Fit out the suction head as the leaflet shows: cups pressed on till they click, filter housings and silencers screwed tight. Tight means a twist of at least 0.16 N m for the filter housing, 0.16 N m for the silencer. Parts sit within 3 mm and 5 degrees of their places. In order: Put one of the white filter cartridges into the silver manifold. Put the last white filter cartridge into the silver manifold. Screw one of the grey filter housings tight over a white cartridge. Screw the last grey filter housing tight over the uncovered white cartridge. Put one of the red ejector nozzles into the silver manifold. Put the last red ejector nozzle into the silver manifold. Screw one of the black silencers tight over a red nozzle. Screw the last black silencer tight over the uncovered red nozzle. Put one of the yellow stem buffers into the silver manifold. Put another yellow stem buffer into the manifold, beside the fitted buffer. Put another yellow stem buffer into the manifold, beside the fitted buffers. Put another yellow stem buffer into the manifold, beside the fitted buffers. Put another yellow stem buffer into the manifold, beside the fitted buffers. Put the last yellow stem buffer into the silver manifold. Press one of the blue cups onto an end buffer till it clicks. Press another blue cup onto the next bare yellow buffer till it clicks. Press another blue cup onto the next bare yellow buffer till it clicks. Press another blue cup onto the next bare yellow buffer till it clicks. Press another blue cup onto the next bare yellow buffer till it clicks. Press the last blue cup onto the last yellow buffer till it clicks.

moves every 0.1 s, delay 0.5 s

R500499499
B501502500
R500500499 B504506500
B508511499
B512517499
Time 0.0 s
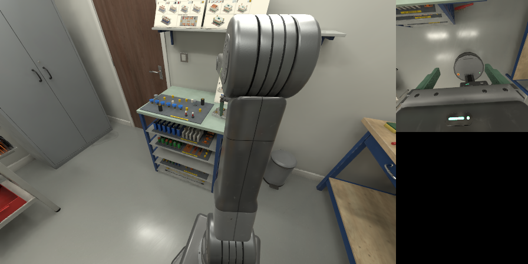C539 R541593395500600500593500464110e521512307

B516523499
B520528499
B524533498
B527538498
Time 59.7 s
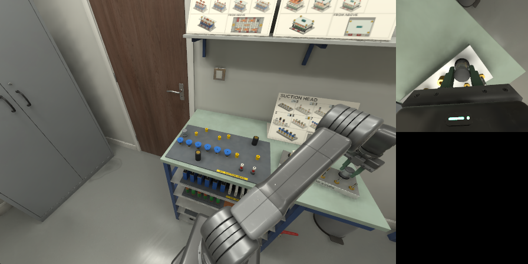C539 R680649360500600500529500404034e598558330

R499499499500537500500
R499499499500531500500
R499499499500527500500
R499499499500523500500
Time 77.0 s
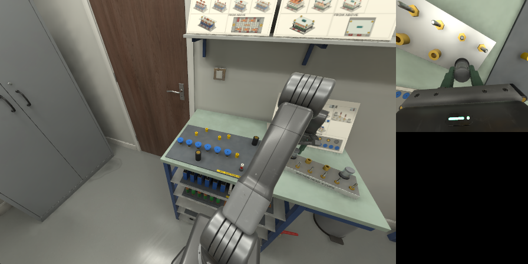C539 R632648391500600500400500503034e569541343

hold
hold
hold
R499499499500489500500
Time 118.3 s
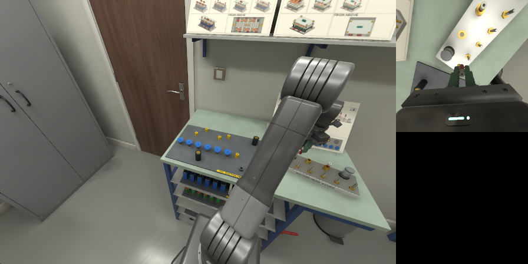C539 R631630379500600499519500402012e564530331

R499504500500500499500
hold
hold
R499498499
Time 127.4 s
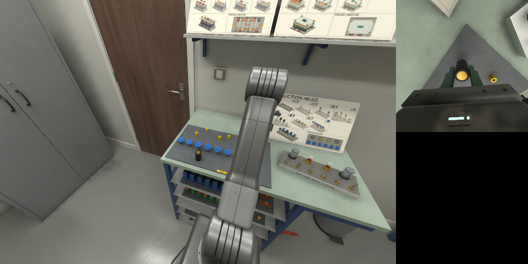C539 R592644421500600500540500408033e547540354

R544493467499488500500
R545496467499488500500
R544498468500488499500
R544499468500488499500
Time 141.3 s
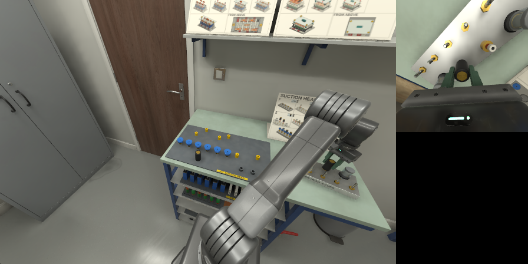C539 R664647370500600500466500594033e588550334

R498499500499554500500
R498499500500554500500
R498499499500555500500
R498498499499555500500
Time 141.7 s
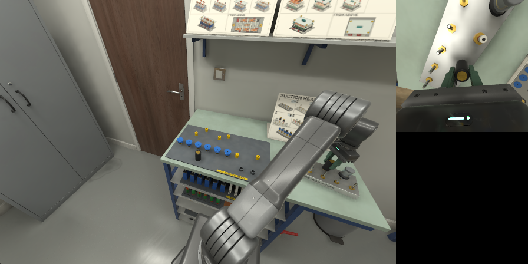C539 R664647370500600500508500600033e587549334

R498498499500555500500
R498498499500554500500
R498498500500554501500
R498498500500555501500
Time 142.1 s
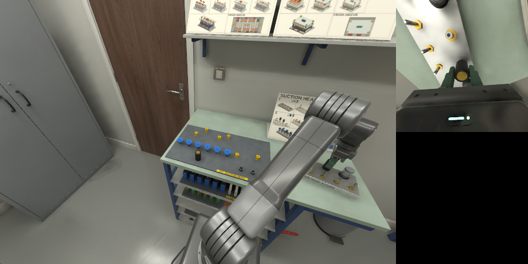C539 R664647370500600501578500562033e587549334

R498498500500555500500
R498498500500555500500
R498498500500554501500
R498498500500554500500
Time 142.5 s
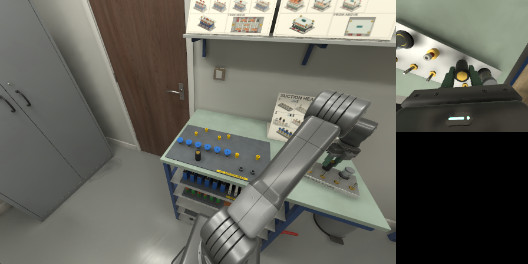C539 R664647370500600500599500485033e587549334

R498498500500555500500
R498498500501555500500
R498498500501555500500
R498498500500555500500
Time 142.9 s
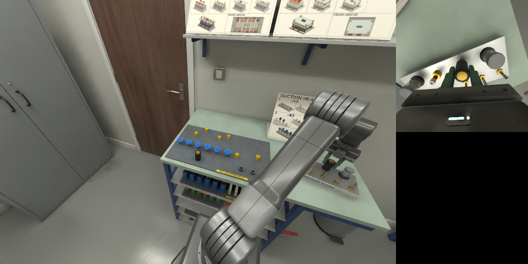C539 R664647370500600500563500423033e587549334

R498498500500554500500
R498498500501554500500
R498498500501555500500
R498498500500555500500
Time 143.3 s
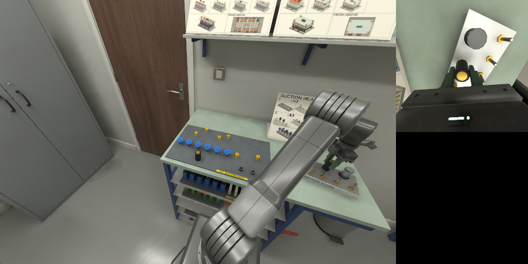C539 R664648370500600500476500403033e587549334

R498498501500555500500
R498498501500554500500
R498498500500552500500
R498498500500543500500
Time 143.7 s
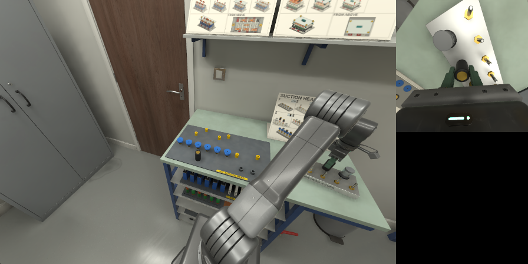C539 R664648370500600500413500452033e587550334

R498498500500530500514
R498498500500515500511
R498498500500505500500
hold
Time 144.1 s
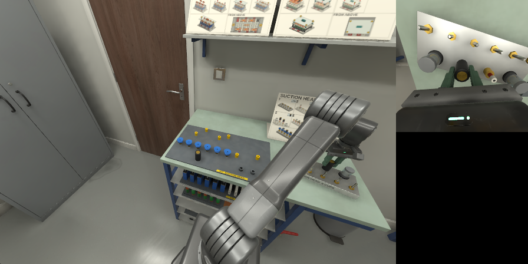C539 R664648370500600500405500531033e587550334

hold
hold
hold
hold
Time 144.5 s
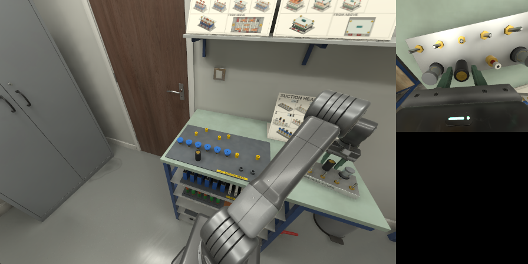C539 R664648370500600500423500564047e587550334

R499499500500489500500
R499499500500476500500
R499499500500463500500
R499499499500452500500
R498499499501447500500
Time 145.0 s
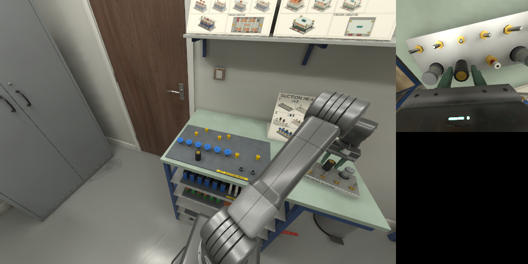C539 R664647370500600500423500564044e587550334

R498499499501445500500
R499499499500445499500
R499499500500446499500
R498498500500446500500
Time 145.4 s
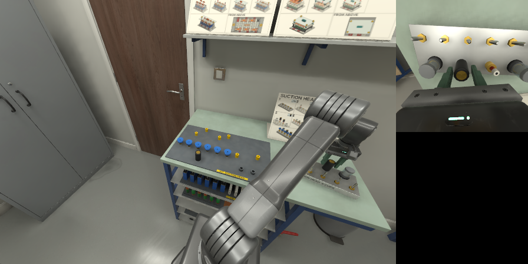C539 R664648370500600500406500535044e588550335

R499498499500445500500
R499499499500445500500
R499499499500446500500
R499499500500446500500
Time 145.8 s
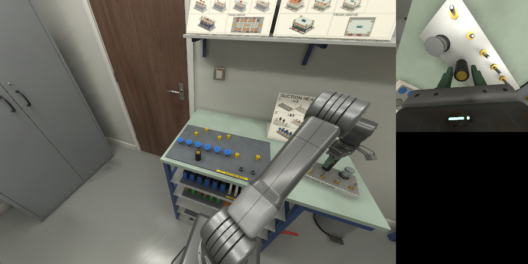C539 R664648370500600500410500456044e587549334

R499499499500445500500
R498499499500445500500
R498499499500446500500
R499499500500446500500
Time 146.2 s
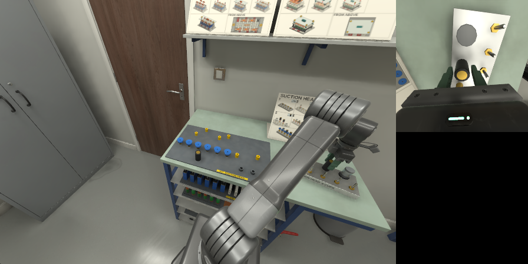C539 R664647370500600500472500404044e587549334

R499499500500445500500
R499499499500445499500
R499499499500446499500
R499498500500446500500
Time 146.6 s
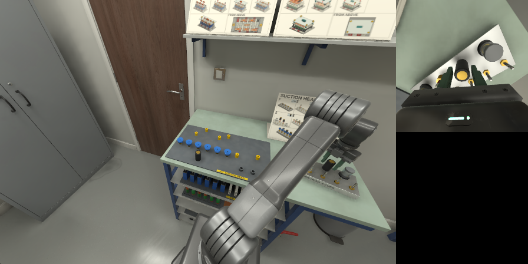C539 R664648370500600500551500414044e587549334

R499499500500445500500
R499499499500445500500
R499499499500446500500
R499499500500446500500
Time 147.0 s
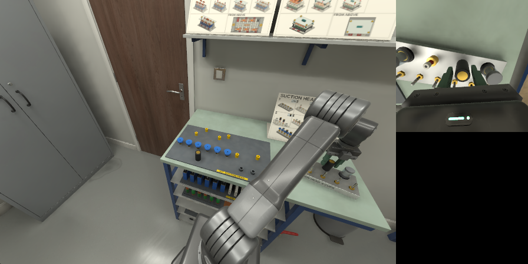C539 R664648370500600500598500480044e587549334

R499499500500445500500
R499499499500445500500
R499499499501448500500
R498499500501458500500
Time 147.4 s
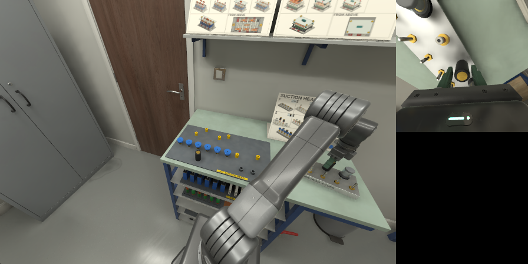C539 R664648370500600500581500558044e587550334

R498498500500470499500
R499499499500484499500
R499499499
hold
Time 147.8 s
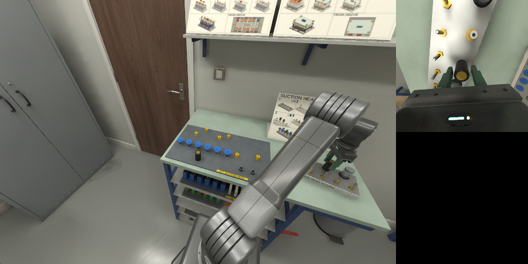C539 R664648370500600500512501599044e588550334

R499499500500501500479
hold
R499499500500500500500
hold
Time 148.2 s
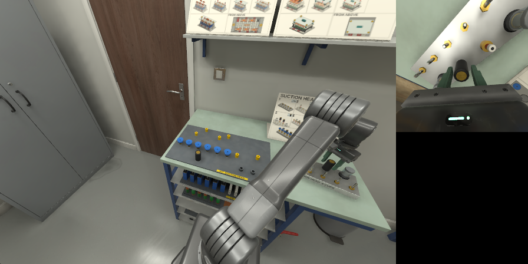C539 R664648370500600500466500594044e587549334

R498498500
hold
hold
R498498500500511500500
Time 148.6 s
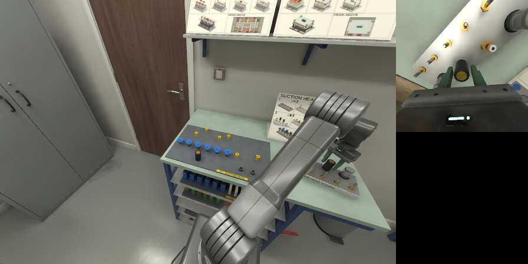C539 R664648370500600500466500594043e588550334

R498498500500523500500
R498498500500537500500
R498498500500549500500
R498498500500554500500
R498498500500555500500
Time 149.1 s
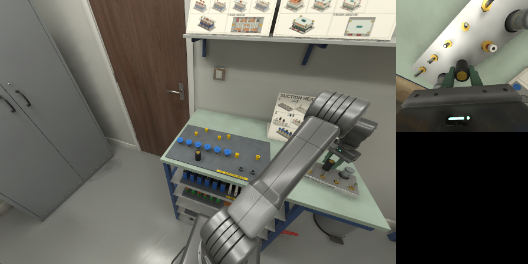C539 R664648370500600500466500594033e587550334

R498498500500555500500
R498498500500556500500
R498498500500556500500
R498498500500555500500
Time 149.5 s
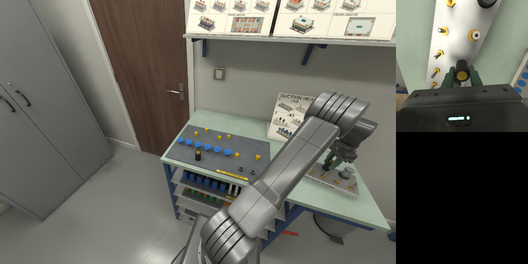C539 R664648370500600500527500596033e587550334

R498498500500555500500
R498498500500555500500
R498498500500555500500
R498498500500556500500
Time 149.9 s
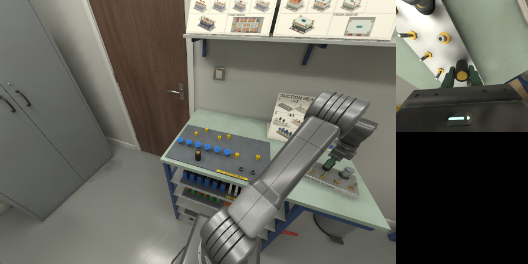C539 R664648370500600500584500554033e587550334

R498498500500556500500
R498498500500555500500
R498498500500555500500
R498498500500555500500
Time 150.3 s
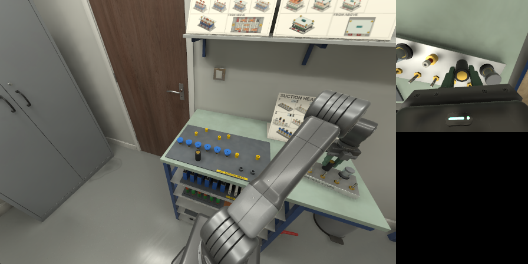C539 R664648370500600500594500465033e587550334

R498498500500555500500
R498498500500556500500
R498498500500556500500
R498498500500555500500
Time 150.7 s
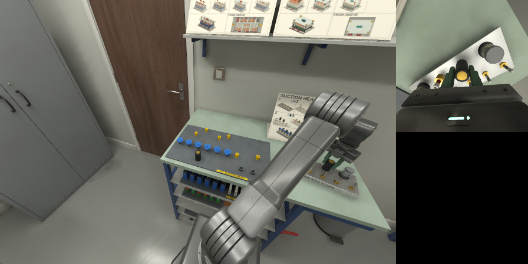C539 R664648370500600500538500408033e587550334

R498498500500555500500
R498498500500555500500
R498498500500555500500
R498498500500555500500
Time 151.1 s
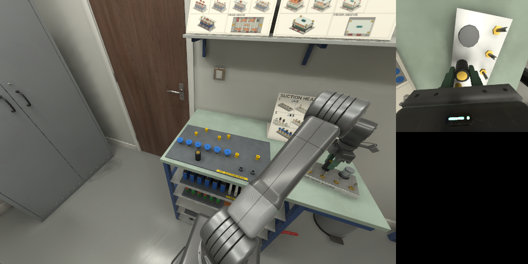C539 R664648370500600500457500410033e587550334

R498498500500556500500
R498498500500554500500
R498498500500543500500
R498498500500530500514
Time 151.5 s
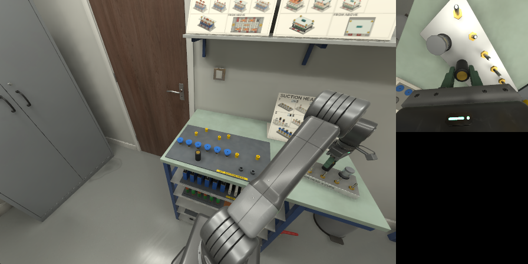C539 R664648370500600500405500470033e587550334

R498498500500516500511
hold
hold
hold
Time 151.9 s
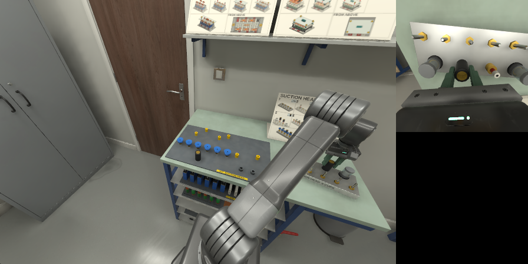C539 R664648370500600500412500547033e587550334

hold
hold
hold
hold
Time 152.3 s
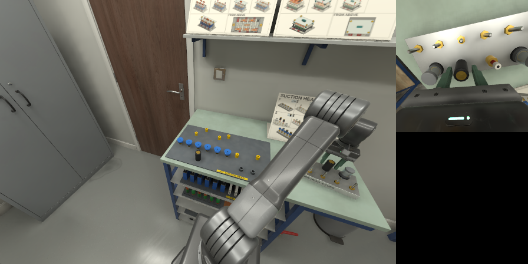C539 R664648370500600500423500563047e587550334

R499499500500483500500
R499499500500464500500
R499499499500453500500
R498499499500447500500
R498499499500445500500
R499499500501445500500
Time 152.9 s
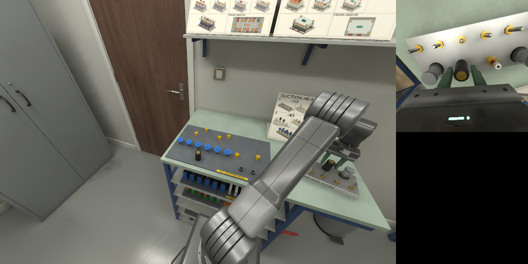C539 R664648370500600500423500563044e587550334

R499498500501445500500
R499498499500445500500
R498499499500445500500
R498499499500445500500
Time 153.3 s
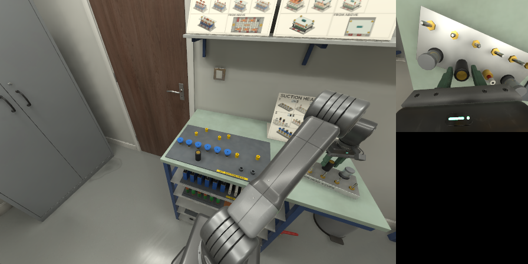C539 R664648370500600500400500503044e587550335

R499499499500445500500
R499499499500445500500
R499499500500445500500
R499499500500445500500
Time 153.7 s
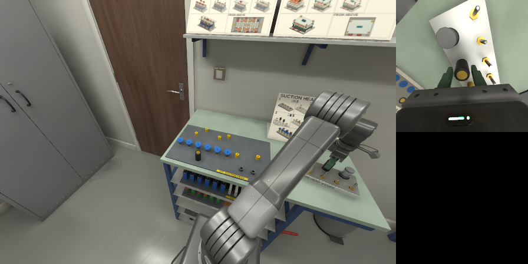C539 R664648370500600500424500435044e587550334

R499499499500445499500
R499499499500445499500
R499498499500445500500
R499499500500445500500
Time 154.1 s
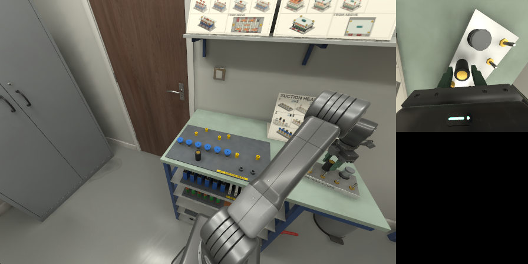C539 R664648370500600500497500400044e588550334

R499499500500445500500
R498499499500445500500
R499499499500445500500
R499499499500445500500
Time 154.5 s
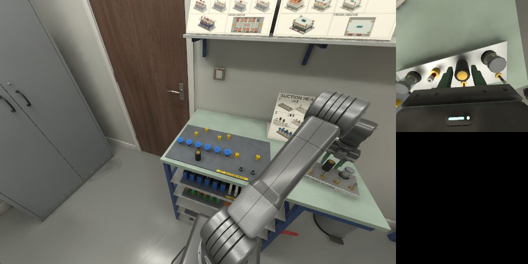C539 R664648370500600500579500438044e587549334

R499499500500445500500
R499499500500446499500
R499499500500450499500
R498499499500458500500
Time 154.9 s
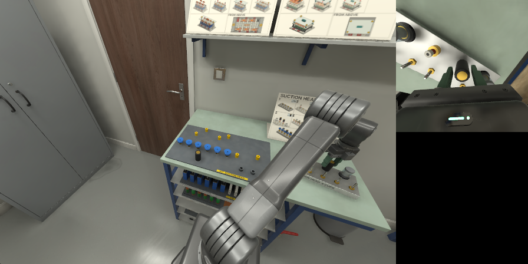C539 R664648370500600500599500517044e588550334

R499499499500475500500
hold
hold
R498498500501500500479
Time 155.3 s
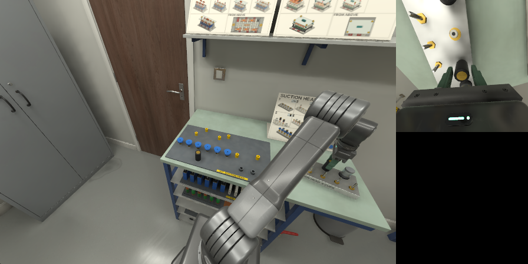C539 R664648370500600500554500584044e588550334

hold
R499499499500500500500
hold
hold
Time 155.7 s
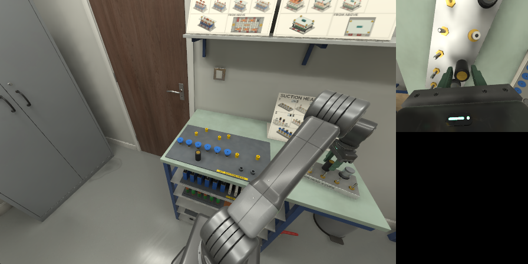C539 R664648370500600500517500599044e588550334

hold
hold
hold
R499499500500514500500
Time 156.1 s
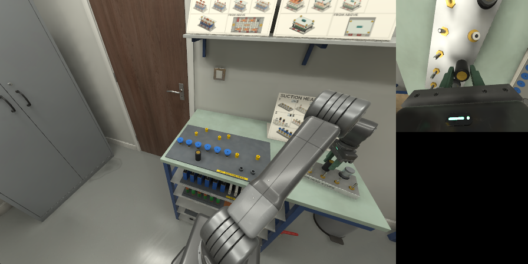C539 R664648370500600500516500599033e588550334

R499499500500530500500
R499499500500542500500
R499499499500550500500
R499499499500554500500
R499499499500555500500
R498499499500555500500
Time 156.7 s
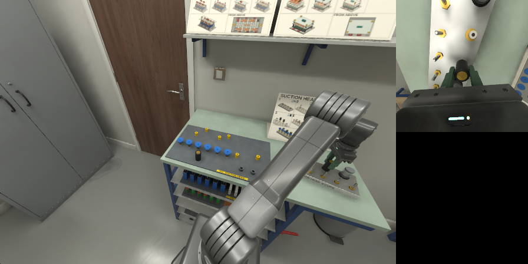C539 R664648370500600500531500595033e588550334

R498499499500555500500
R498499499500555500500
R498499499500555500500
R498499499500556500500
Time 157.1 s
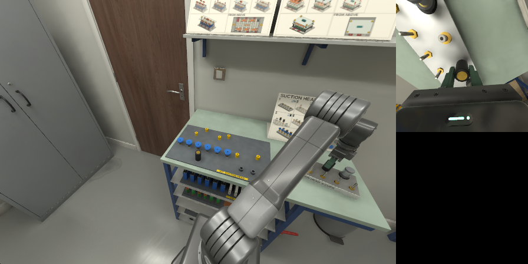C539 R664648370500600500588500548033e588550334

R498499499500556500500
R497499499500555500500
R497499499500555500500
R497499500500555500500
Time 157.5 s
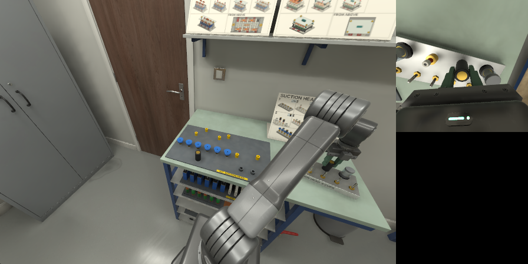C539 R664648370500600500595500468033e587550334

R497499500500555500500
R497499500500555500500
R497499500500553500500
R497499500500546500500
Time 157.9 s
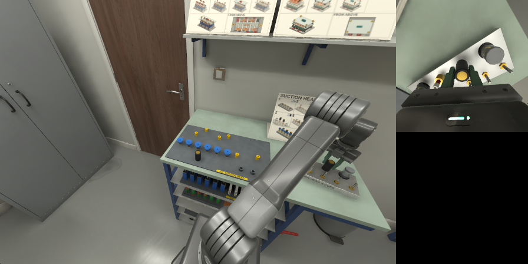C539 R664648370500600500539500408033e587550334

R497499500500537500500
R497499501500531500500
R497499501500527500500
R498499501500522500500
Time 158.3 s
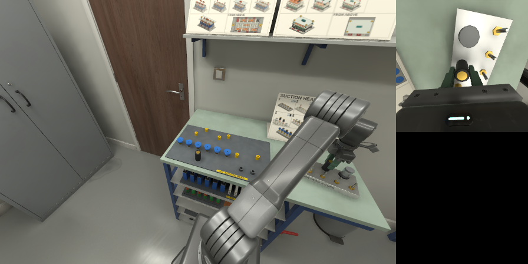C539 R664648370500600500458500409033e587550334

R498499501500517500500
R498499500501511500500
hold
R498499499500502500500
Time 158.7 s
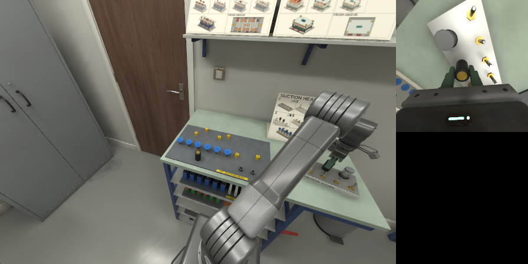C539 R664648370500600500418500443033e587550335

hold
R498499499500501500515
R498499499500501500513
hold
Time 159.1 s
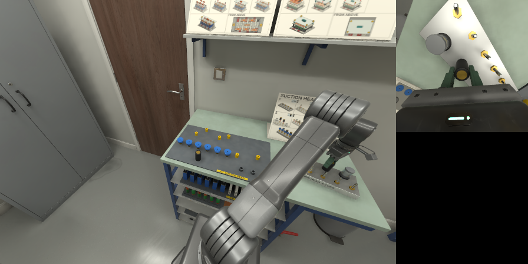C539 R664648370500600500408500461033e588550334

hold
hold
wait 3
R499492499
R499484499
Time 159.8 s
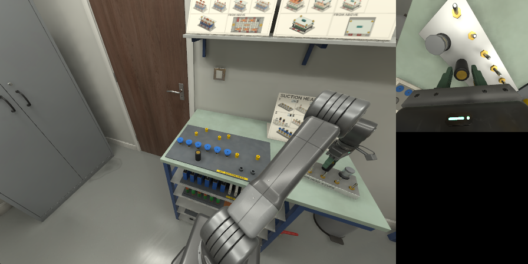C539 R664648370500600500408500461046e587550334

R499474500
R496469500500499500500
R484472501500495500500
R471479503500490500500
R457487505500487500500
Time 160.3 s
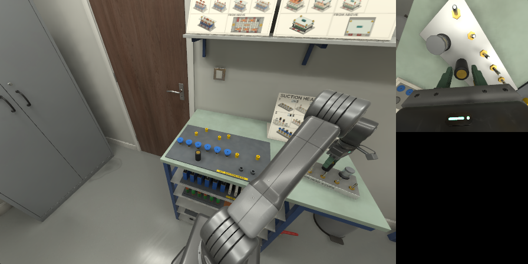C539 R664646370500600500408500462046e587549334

R449491507500485500508
R445494507500483500500
R445496507500483500500
R445498506500484500500
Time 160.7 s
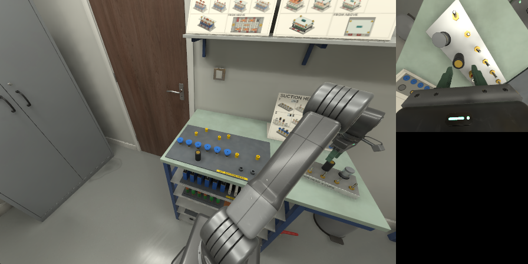C539 R659635371500600500410500457046e583544332

R445498507500484500500
R445498507500484501500
R445499507500484501500
R445499506500483500500
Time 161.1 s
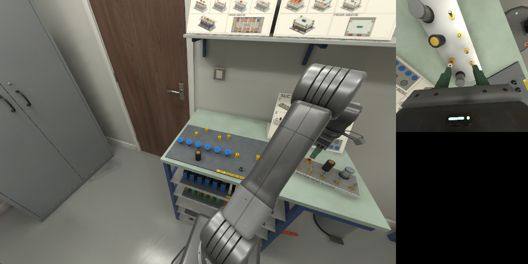C539 R638632374500600500423500437054e569533330

R445499507500483500500
R445499507500484501500
R445499507500484501500
R445499506500484500500
